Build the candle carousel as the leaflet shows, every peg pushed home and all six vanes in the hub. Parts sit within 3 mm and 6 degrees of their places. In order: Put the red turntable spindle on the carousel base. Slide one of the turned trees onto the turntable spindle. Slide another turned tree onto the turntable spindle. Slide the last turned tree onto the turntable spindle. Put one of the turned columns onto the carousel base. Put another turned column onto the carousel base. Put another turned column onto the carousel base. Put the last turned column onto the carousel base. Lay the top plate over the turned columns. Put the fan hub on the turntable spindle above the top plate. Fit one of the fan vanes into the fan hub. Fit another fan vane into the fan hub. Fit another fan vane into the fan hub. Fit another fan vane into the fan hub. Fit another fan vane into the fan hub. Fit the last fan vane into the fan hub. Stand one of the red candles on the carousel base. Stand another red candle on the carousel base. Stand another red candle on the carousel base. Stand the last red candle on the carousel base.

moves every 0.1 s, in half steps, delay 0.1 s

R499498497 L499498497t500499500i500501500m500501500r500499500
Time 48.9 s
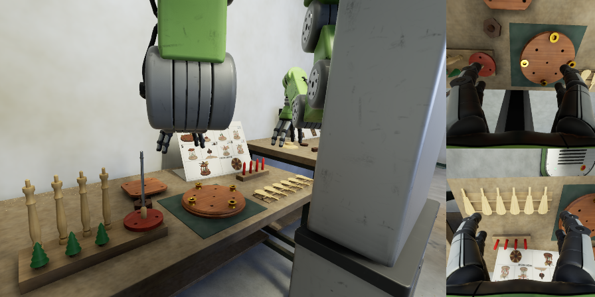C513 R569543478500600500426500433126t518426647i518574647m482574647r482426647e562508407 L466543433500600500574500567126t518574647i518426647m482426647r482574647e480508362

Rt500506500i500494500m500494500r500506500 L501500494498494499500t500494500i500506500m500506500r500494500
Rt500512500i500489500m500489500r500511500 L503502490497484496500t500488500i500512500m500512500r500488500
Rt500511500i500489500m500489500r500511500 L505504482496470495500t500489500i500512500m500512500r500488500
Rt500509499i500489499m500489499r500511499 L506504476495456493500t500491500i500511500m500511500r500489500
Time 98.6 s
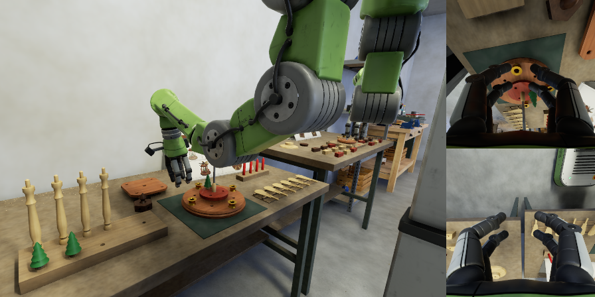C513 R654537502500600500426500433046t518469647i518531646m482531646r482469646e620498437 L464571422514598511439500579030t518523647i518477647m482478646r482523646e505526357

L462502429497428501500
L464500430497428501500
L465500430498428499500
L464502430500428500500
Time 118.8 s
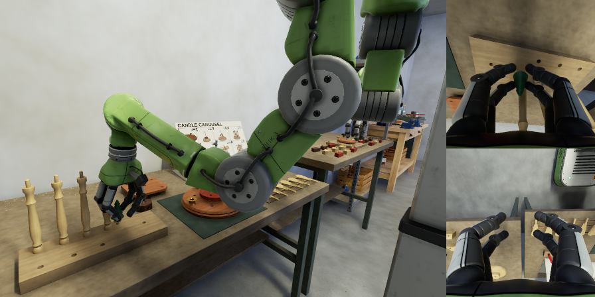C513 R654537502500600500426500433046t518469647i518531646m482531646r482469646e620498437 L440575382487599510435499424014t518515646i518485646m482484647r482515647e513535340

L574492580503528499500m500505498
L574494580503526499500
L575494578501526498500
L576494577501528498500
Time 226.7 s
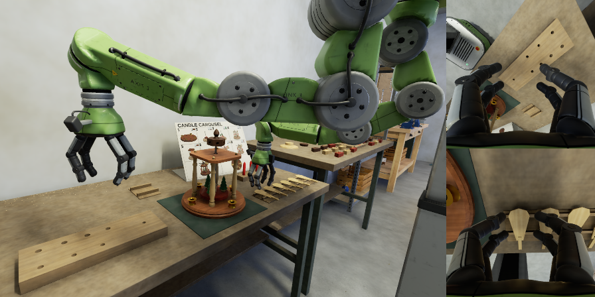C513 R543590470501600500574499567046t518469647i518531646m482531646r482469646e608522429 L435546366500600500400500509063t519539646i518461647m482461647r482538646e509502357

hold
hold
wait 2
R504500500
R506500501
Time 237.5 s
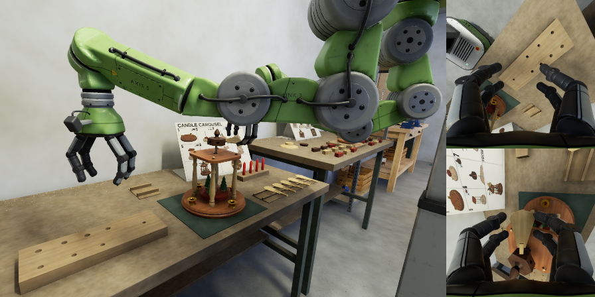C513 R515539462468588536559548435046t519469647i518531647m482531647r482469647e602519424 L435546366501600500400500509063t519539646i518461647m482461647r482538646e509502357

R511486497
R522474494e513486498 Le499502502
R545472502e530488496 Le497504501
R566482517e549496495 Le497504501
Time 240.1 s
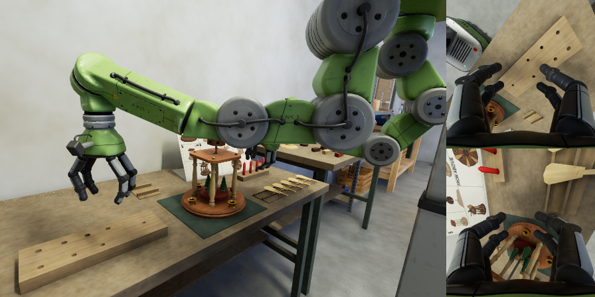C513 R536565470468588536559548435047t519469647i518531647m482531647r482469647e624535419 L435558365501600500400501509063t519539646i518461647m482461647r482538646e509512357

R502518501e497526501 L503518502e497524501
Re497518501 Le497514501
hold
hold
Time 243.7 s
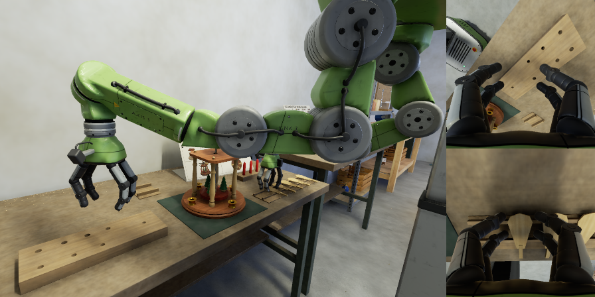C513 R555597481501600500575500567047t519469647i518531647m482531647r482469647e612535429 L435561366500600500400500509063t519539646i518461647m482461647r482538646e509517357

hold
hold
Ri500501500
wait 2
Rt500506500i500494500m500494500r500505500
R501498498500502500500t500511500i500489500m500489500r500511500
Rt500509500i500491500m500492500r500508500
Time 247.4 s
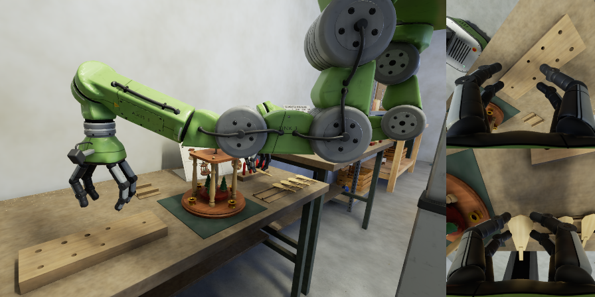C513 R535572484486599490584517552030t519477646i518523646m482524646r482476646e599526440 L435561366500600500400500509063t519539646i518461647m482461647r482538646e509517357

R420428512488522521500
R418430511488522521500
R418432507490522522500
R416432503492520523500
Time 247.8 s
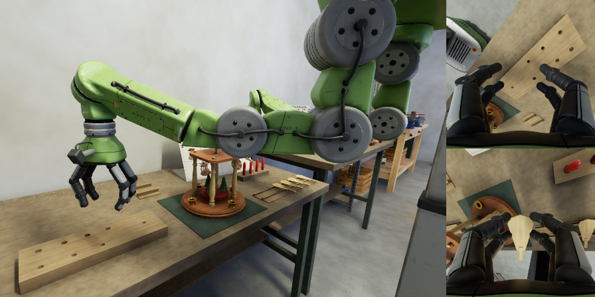C513 R520560486474595486587530539030t519477646i518523646m482524646r482476646e592522446 L435561365500600500400500509063t519539646i518461647m482461647r482538646e509517357

R414436498493520521500
R416442494494518519500
R424450489495518520500
R434458486496516519500
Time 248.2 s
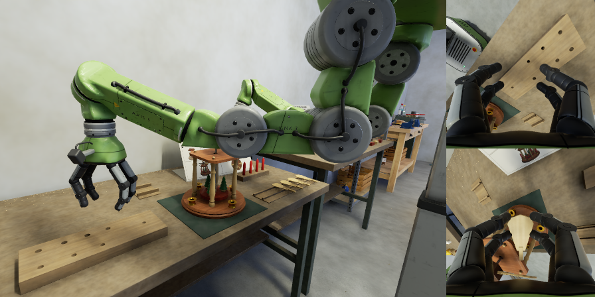C513 R499546486458590486586545523030t519477646i518523646m482524646r482476646e582518451 L435561365500600500400500509063t519539646i518461647m482461647r482538646e509517357

R455470477497512514500
R474480469500508509500
R491490467
R501494473t500504499r500511497
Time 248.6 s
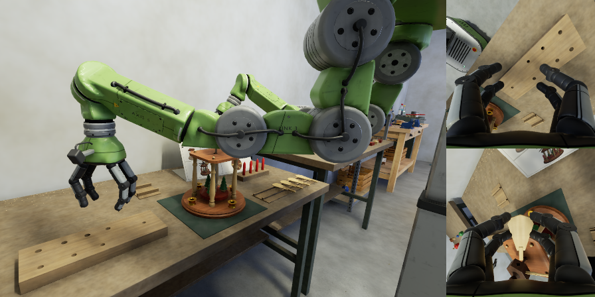C513 R490540481450586488584552516030t519477646i518523646m482524646r482476646e580518448 L435561365500600500400500509063t519539646i518461647m482461647r482538646e509517357

R506500485499500502500
hold
R503500499
hold
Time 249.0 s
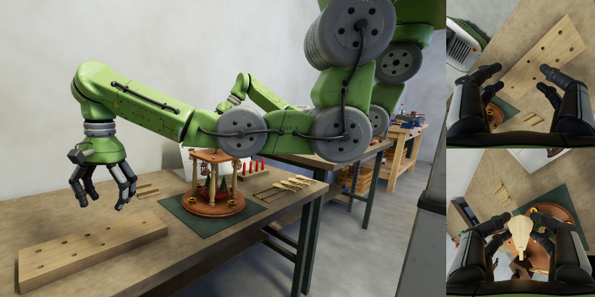C513 R490540478449585488584552516030t519477646i518523646m482524646r482476646e580519447 L435561365501600500400500509063t519539646i518461647m482461647r482538646e509517357

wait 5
R503498499
hold
hold
hold
R501498498501498498500
R503500495
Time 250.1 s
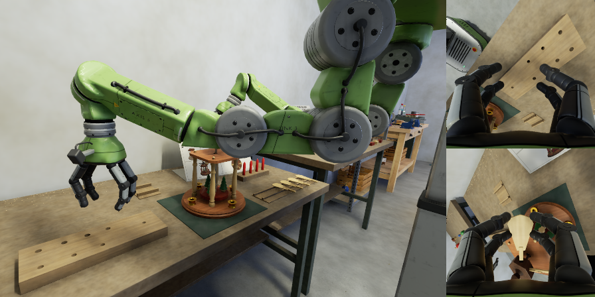C513 R490540478449585488584552516030t519477646i518523646m482524646r482476646e580519447 L435561365500600500400500509063t519539646i518461647m482461647r482538646e509517357

R503500490
R506498490e503494495 Le497502501
R506498490
R506498490
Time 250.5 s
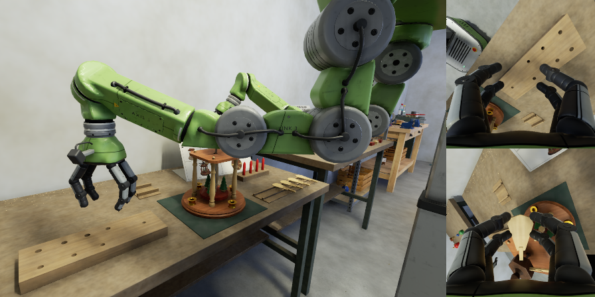C513 R490540476450586488584551517030t519477646i518523646m482524646r482476646e581518446 L435561365501600500400501509063t519539646i518461647m482461647r482538646e509517357

R506498490
R504498489498500499500
R504500489
R504498489
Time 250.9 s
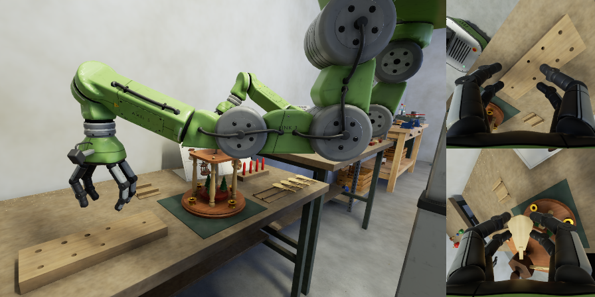C513 R490540474450586488584551516030t519477646i518523646m482524646r482476646e581519445 L435561365501600500400500509063t519539646i518461647m482461647r482538646e509517357

R506498490
R506498490
R506498490
R505498491
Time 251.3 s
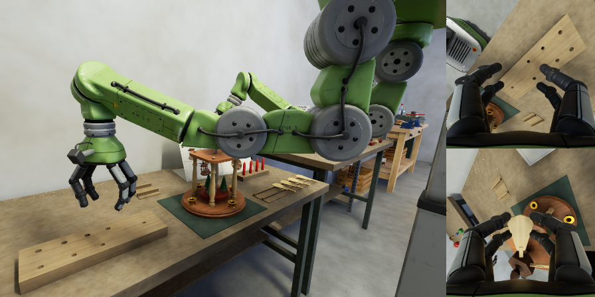C513 R491540472450586488584551516030t519477646i518523646m482524646r482476646e582520444 L435561365501600500400500509063t519539646i518461647m482461647r482538646e509517357

hold
hold
hold
hold
hold
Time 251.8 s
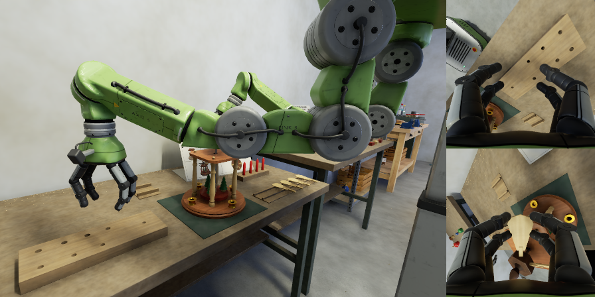C513 R491540471450586488584551516030t519477646i518523646m482524646r482476646e582520443 L435561365501600500400500509063t519539646i518461647m482461647r482538646e509517357

hold
R512500500500510500500e504518497
R522500501500520500500e515526490
R533500498500530500500e527528481
R538496498500536500500e533520475
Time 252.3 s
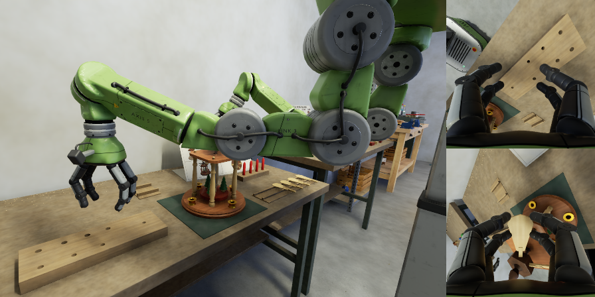C513 R493540472449586492585551508030t519477646i518523646m482524646r482476646e583523442 L435561366500600500400500509063t519539646i518461647m482461647r482538646e509518357

R541500496500540500500
R541498493500542500500
R538500489500542500500
R537500487501540498500
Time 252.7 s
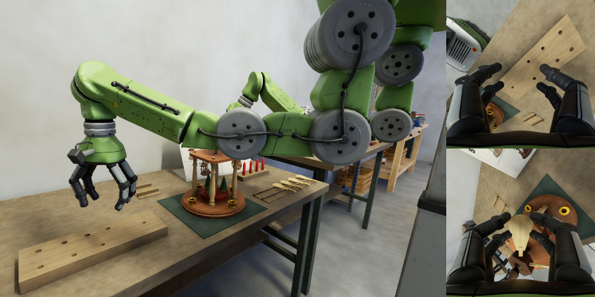C513 R502540471449585509583552481030t519477646i518523646m482524646r482476646e592528435 L435561365501600500400500509063t519539646i518461647m482461647r482538646e509517357

R537500484499540497500
R535498483498540499500
R534500480500540500500
R533500477501540498500
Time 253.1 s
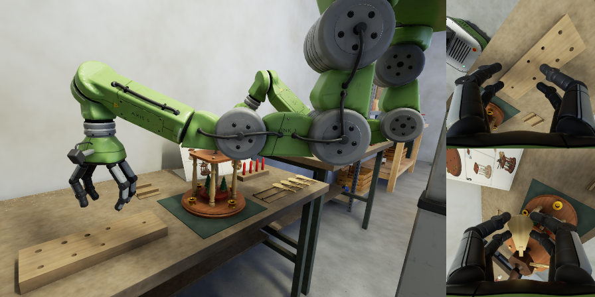C513 R509540468454586523574552457030t519477646i518523646m482524646r482476646e597531430 L435561365501600500400501509063t519539646i518461647m482461647r482538646e509518357

R533498475501540498500
R528498474498540499500
R520500477498534499500
R513500480500524500500t499504499i501493498m501490497r501512496
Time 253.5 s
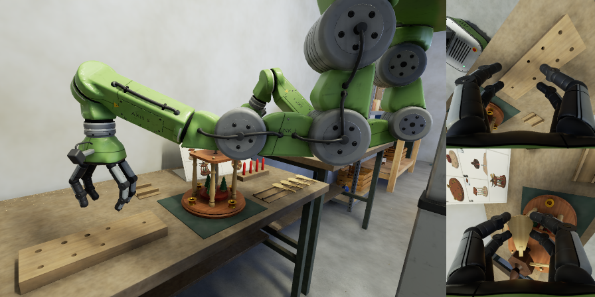C513 R514540463462586534560551439030t519477646i518523646m482524646r482476646e599531425 L435561365501600500400500509063t519539646i518461647m482461647r482538646e509518357

R509500489501512498500
R505500496
hold
hold
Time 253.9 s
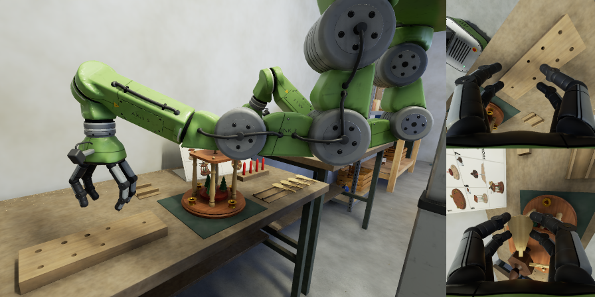C513 R515540462464586537557551436030t518477646i518523646m482524646r482476646e599531424 L435561366500600500400500509063t519539646i518461647m482461647r482538646e509518357

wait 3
R503498499499500502500t500502499i500496499m500495499r500506498
Rt500499500i500499500m500499500r500501500
R503500499i500501500m500501500r500499500
Rt500499500i500502500m500502500r500499500
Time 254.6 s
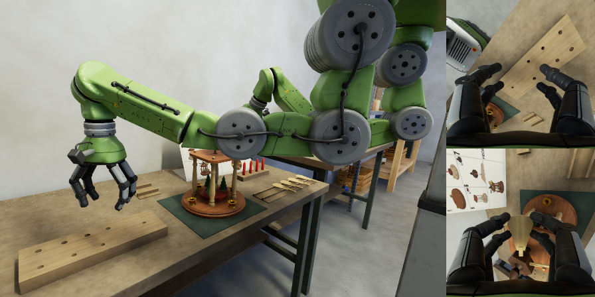C513 R515540462464586536557551435033t518475646i518524646m482525646r482474646e599531424 L435561365500600500400500509063t519539646i518461647m482461647r482538646e509518357

Rt500498500i500503500m500502500r500498500
Rt500497500i500503500m500503500r500497500
Rt500495500i500505500m500505500r500495500
R504498500500502500500
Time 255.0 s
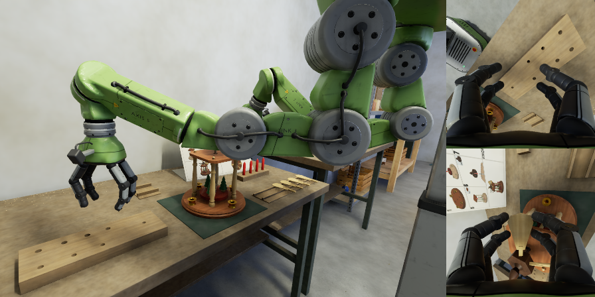C513 R515540461464586536557551436040t518472646i518528646m482528646r482471646e599531424 L435561365501600500400500509063t519539646i518461647m482461647r482538646e509518357

Rt500497500i500504500
Rm500502500
R504498500
R509484496
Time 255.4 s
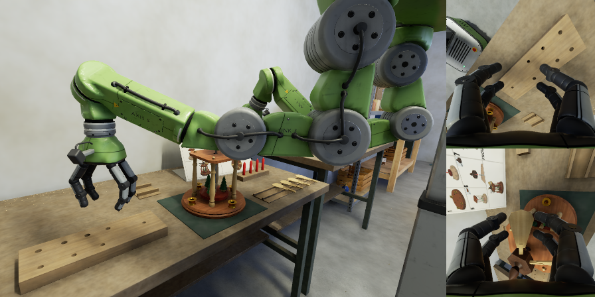C513 R515540461464586537556551435046t518469646i518531646m482531646r482469646e599531424 L435561365500600500400500509063t519539646i518461647m482461647r482538646e509518357

R517470498500496500500
R528460520497482496500
R538464547493468492500
R550484567491458488500
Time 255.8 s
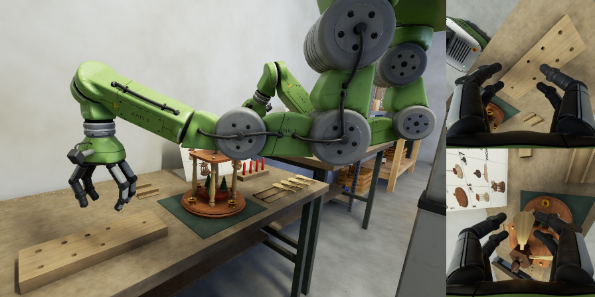C513 R520533465463588531565548441046t518469646i518531646m482531646r482469646e600527427 L435561365501600500400500509063t519539646i518461647m482461647r482538646e509518357

R558510576490452485500
R561538564491446483500
R559556547492440482500e521500523
R558570535495438481500
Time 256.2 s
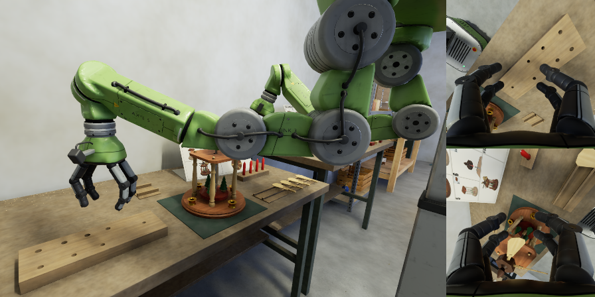C513 R530538476464592513585538462046t518469646i518531646m482531646r482469646e604524432 L435561366501600500400501509063t519539646i518461647m482461647r482538646e509518357

R559580531497440480500
R560586527499442481500
R561588525502442480500e514510503
R561586525504442481500e511516504
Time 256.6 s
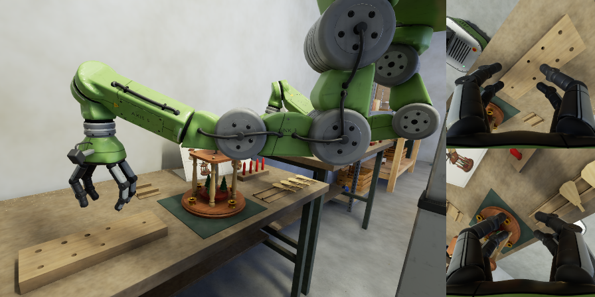C513 R544557483477597497597523506046t518469646i518531646m482531646r482469646e608525434 L435561365500600500400500509063t519539646i518461647m482461647r482538646e509518357

R562586524505444482500
R564584525507448483500
R565582523509450484500
R563574522511452485500
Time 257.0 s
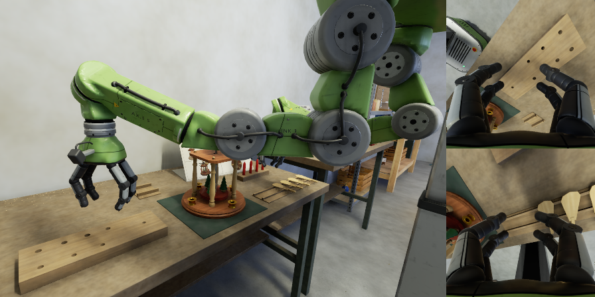C513 R555573487489599494591513539046t518469646i518531646m482531646r482469646e610528434 L435561366500600500400500509063t519539646i518461647m482461647r482538646e509518357

R556568518510456487500
R544556516508464491500
R533544511506474494500
R520534505505488496500
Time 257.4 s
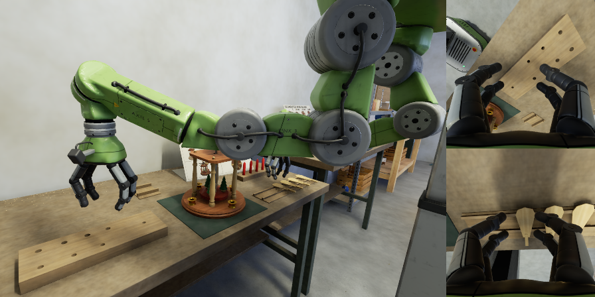C513 R566586491498600497577503564046t518469646i518531646m482531646r482469646e613531432 L435561365500600500400500509063t519539646i518461647m482461647r482538646e509518357

R511526501
R504514500
hold
hold
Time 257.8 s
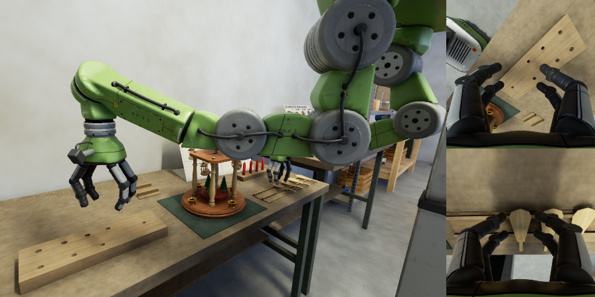C513 R567590491500600499575501566046t518469646i518531646m482531646r482469646e614533431 L435561365500600500400500509063t519539646i518461647m482461647r482538646e509518357

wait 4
R501514498499498502500
R500526500
R501530498
R500524500
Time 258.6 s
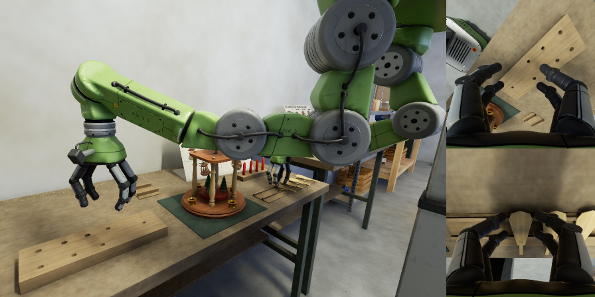C513 R567594491499600498574502567046t518469646i518531646m482531646r482469646e614534431 L435561365500600500400500509063t519539646i518461647m482461647r482538646e509518357

R501516498
hold
R503500499
hold
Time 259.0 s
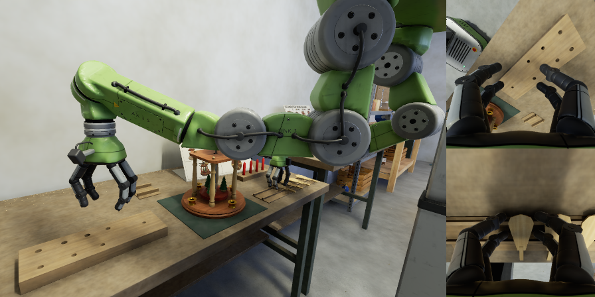C513 R567597491499600498574502567046t518469646i518531646m482531646r482469646e614535431 L435561365500600500400500509063t519539646i518461647m482461647r482538646e509518357

hold
hold
R502500501i500500501
hold
R502500501
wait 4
Rm500501501
hold
hold
Rt500505500i500494499m500495500r500505500
R503500499502502501500t500510501i500488500m500489500r500511501
Rt500511501m500488500r500511501
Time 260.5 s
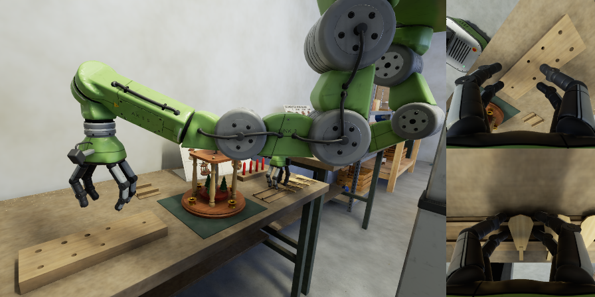C513 R567597491499600498574501567045t518470646i518531647m482531647r482469646e614535431 L435561365500600500400500509063t519539646i518461647m482461647r482538646e509518357

R501500498500500500500t500503500i500494499m500494499r500505499
Rt500505497i500490496m500489496r500510496
Rt500506497i500489496m500488496r500511496
Ri500491497
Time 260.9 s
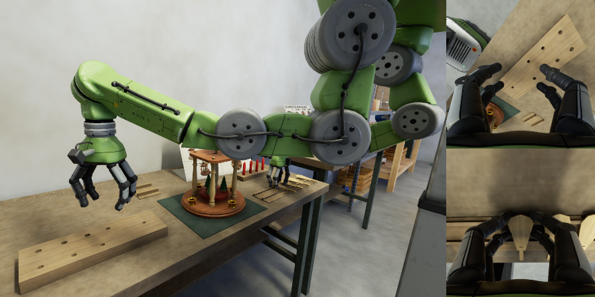C513 R567597491500600499575501566030t518476647i518523646m482524647r482475647e614535431 L435561365500600500400500509063t519539646i518461647m482461647r482538646e509518357

Rm500490498
hold
R503496499
R503488499m500490497
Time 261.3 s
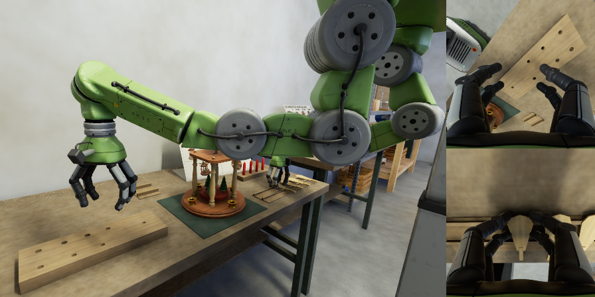C513 R567597491500600499575501566029t518477646i518522646m482524647r482475647e614535431 L435561365500600500400500509063t519539646i518461647m482461647r482538646e509518357

R502480501
R502472501
R503470499
R503474499
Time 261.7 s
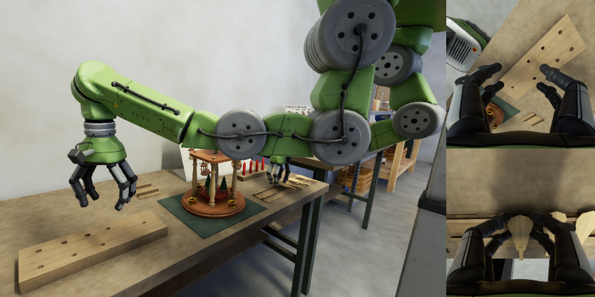C513 R567592491499600499575501566029t519477646i518522646m482524646r482475647e614533431 L435561366500600500400500509063t519539646i518461647m482461647r482538646e509518357

R503482499
R503490499
hold
hold
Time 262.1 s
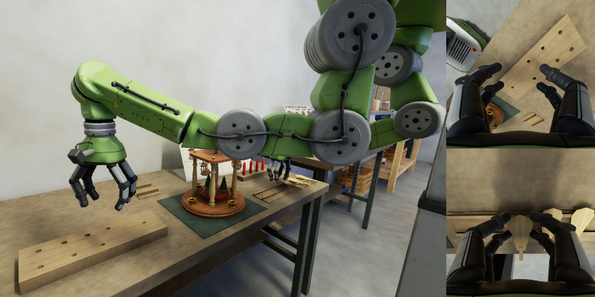C513 R567589491499600499575501566029t519477646i518522646m482524646r482475647e614533431 L435561366500600500400500509063t519539646i518461647m482461647r482538646e509518357

R500498500
hold
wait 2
R489490499499502502500
R471480498497506505500
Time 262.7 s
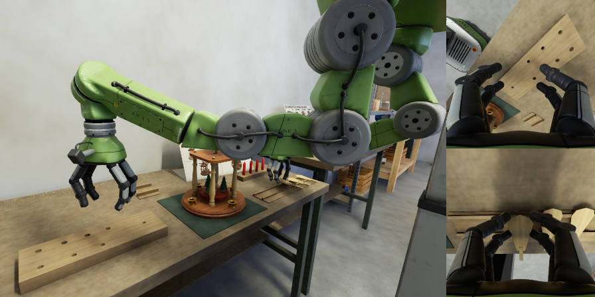C513 R566589491499600498575502566029t518477646i518522646m482524646r482475647e614532431 L435561365500600500400500509063t519539646i518461647m482461647r482538646e509518357

R450464495492512509500
R432454494490514513500
R420444492489516515500
R414442490489518515500
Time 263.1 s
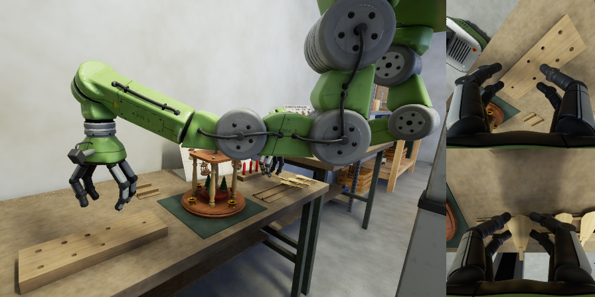C513 R555582490492600494580510560029t519477646i518522646m482524646r482475647e610531435 L435561366500600500400500509063t519539646i518461647m482461647r482538646e509518357

R412440490488518516500
R413440492488518516500
R413440492490518517500
R414440490490520517500
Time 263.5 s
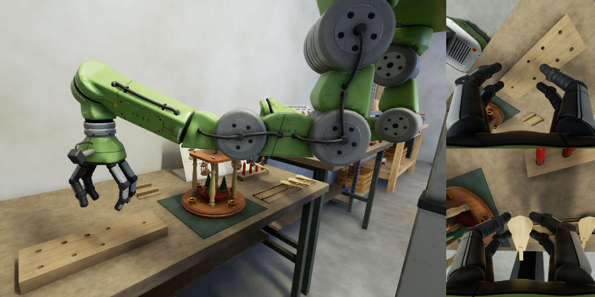C513 R536569489481598488585522548029t519477646i518522646m482524646r482475647e602527441 L435561365500600500400500509063t519539646i518461647m482461647r482538646e509518357

R414440490491520520500
R414440490491518520500
R414440490494518519500
R414440490494518519500
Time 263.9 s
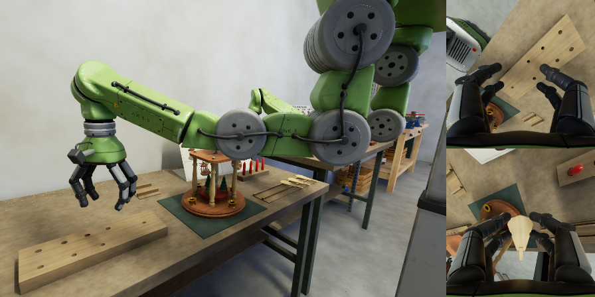C513 R517557487468594486587535535029t519477646i518522646m482524646r482475647e593524446 L435561365500600500400500509063t519539646i518461647m482461647r482538646e509518357

R415440491494518519500
R418442491495518520500
R424448492496518519500
R437456490497514517500
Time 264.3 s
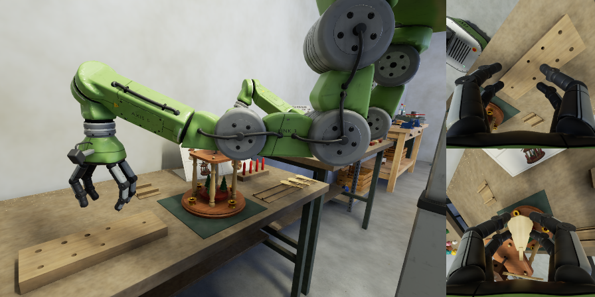C513 R497544485454588488585548521029t519477646i518522646m482524646r482475647e583520450 L435561365500600500400500509063t519539646i518461647m482461647r482538646e509518357

R456466480498510512500
R475478470500508509500
R493488468
R503496474
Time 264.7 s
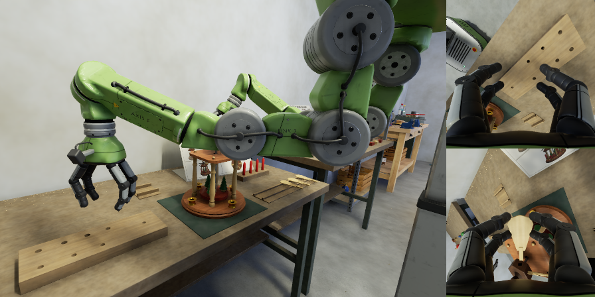C513 R490540481448585489583553515029t519477646i518522646m482524646r482475647e580520449 L435561366500600500400500509063t519539646i518461647m482461647r482538646e509518357

R505498487
R505500496499500502500
hold
hold
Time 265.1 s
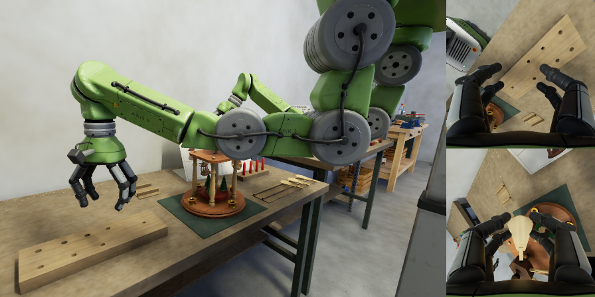C513 R490539478447584490583554515029t519477646i518522646m482524646r482475647e581521447 L435561365501600500400500509063t519539646i518461647m482461647r482538646e509518357

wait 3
R503498499
Ri500493498r500512496
R501498498
R502496497502498501500
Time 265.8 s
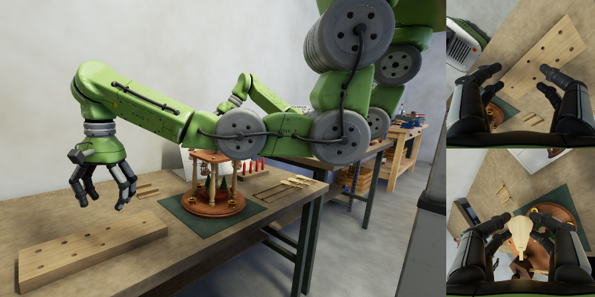C513 R490539478447584489583554515029t518477646i518522646m482524646r482476646e581521447 L435561365500600500400500509063t519539646i518461647m482461647r482538646e509518357

R504496493
R505498491
R506500490
R506498490
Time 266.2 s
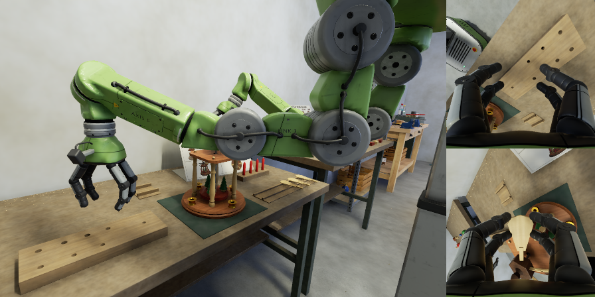C513 R490539476447584490582554516029t518477646i518523646m482524646r482476646e582522446 L435561365501600500400500509063t519539646i518461647m482461647r482538646e509518357

R506498490
R504498489
R504498489i500492498m500489496r500510497
R506498490
